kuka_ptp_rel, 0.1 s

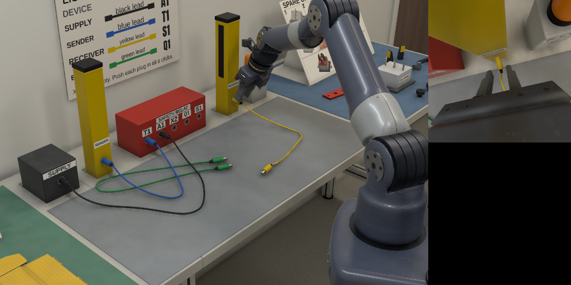R joints 53 57 56 16 43 -35, 500 -520 876, 40 -22 -89, -47 -88 0, 31. Torso joints 455. Base. Camera 147 1142 1660, 23 -84 -49, -97 -25 -1

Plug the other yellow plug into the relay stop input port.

PTP_REL {A1 0.61, A2 -2.31, A3 3.67, A4 2.50, A5 -0.13, A6 -5.72}
